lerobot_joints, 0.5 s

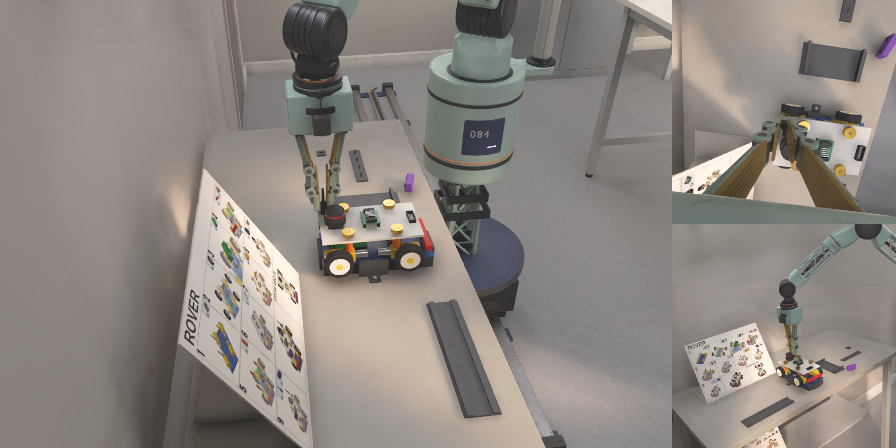R joints 38 42 87 0 51 142, 715 -527 131, 0 0 -100, -2 100 0, 13. Torso joints 104. Base. Camera 1745 -578 798, -81 6 -58, 9 100 -3
{"j1.pos": 37.5, "j2.pos": 42.5, "j3.pos": 86.6, "j4.pos": -0.1, "j5.pos": 51.1, "j6.pos": 141.5, "grip.pos": 8, "t1.pos": 103.7, "forward.pos": 0.0, "left.pos": 0.0, "turn_left.pos": 0.0}

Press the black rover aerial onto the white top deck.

{"j1.pos": 37.5, "j2.pos": 42.9, "j3.pos": 86.9, "j4.pos": -0.1, "j5.pos": 50.4, "j6.pos": 141.6, "grip.pos": 0, "t1.pos": 103.5, "forward.pos": 0.0, "left.pos": 0.0, "turn_left.pos": 0.0}
